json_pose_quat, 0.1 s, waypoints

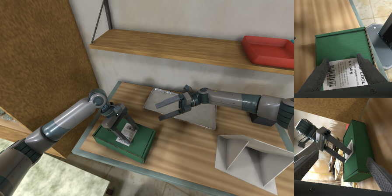R 556 -68 992, -27 94 -21, 15 -18 -97, 128. L 462 75 931, -19 -50 -85, -91 41 -3, 75. Base. Head 0 46. Camera 136 -1 1540, 69 0 -72, 0 -100 0
{"right": {"position": [0.556, -0.068, 0.992], "rotation": [0.624, -0.765, -0.145, 0.059], "gripper": 0.128}, "left": {"position": [0.462, 0.075, 0.931], "rotation": [0.224, 0.520, -0.808, 0.164], "gripper": 0.075}, "base": [0.000, 0.000, 0.000], "head": [-0.002, 0.802]}

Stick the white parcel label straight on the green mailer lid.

{"right": {"position": [0.554, -0.107, 0.999], "rotation": [0.643, -0.762, -0.076, 0.018]}, "left": {"position": [0.464, 0.075, 0.937], "rotation": [0.227, 0.521, -0.807, 0.158]}, "head": [-0.002, 0.786]}
